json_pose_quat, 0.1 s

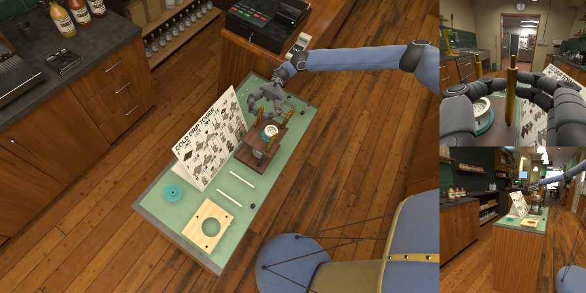R 718 -242 1146, -10 99 -3, 99 10 0, 14, tips 0 -21 158, 15 16 160, -15 16 160. Base. Camera 583 354 1910, 21 -43 -88, -83 -56 8
{"arm": {"position": [0.718, -0.242, 1.146], "rotation": [0.517, -0.482, -0.534, -0.465], "gripper": 0.014, "thumb": [0.000, -0.021, 0.158], "index": [0.015, 0.016, 0.160], "middle": [-0.015, 0.016, 0.160]}, "base": [0.000, 0.000, 0.000]}

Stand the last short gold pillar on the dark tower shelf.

{"arm": {"position": [0.717, -0.242, 1.143], "rotation": [0.516, -0.482, -0.534, -0.465], "gripper": 0.000, "thumb": [0.000, -0.016, 0.156], "index": [0.015, 0.012, 0.158], "middle": [-0.015, 0.011, 0.158]}}
